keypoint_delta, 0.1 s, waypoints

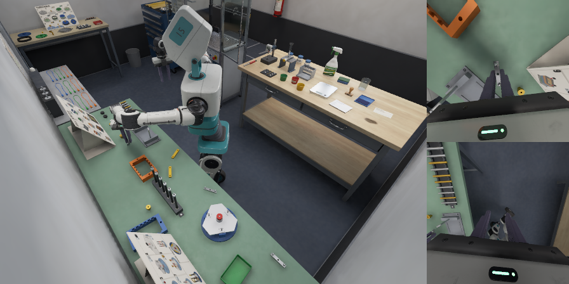R -348 824 1466, 0 100 0, 88 0 48, 43. L -560 1031 1037, -1 100 0, -99 -1 -12, 14. Base. Camera 1935, 0 71 70, 100 0 0

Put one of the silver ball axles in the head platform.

R501500500499500501499500501 L500469500514499501488499498 B500500500
